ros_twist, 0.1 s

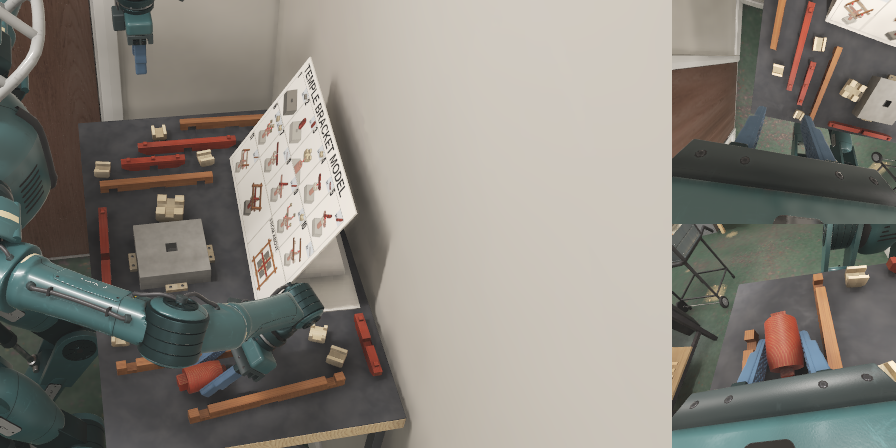R 370 -295 872, -78 -13 -61, -16 99 0, 43. L 336 317 1072, 0 0 -100, 0 -100 0, 50. Base. Camera 233 -1152 2200, 24 64 -73, 96 -24 11

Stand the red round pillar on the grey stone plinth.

right_twist: {linear: {x: 0.006, y: 0.001, z: 0.105}, angular: {x: 0.00, y: 0.00, z: 0.00}}
right_gripper: {position: 0.033}
left_twist: {linear: {x: 0.000, y: 0.000, z: 0.000}, angular: {x: 0.00, y: 0.00, z: 0.00}}
left_gripper: {position: 0.050}
cmd_vel: {linear: {x: 0.000, y: 0.000}, angular: {z: 0.00}}
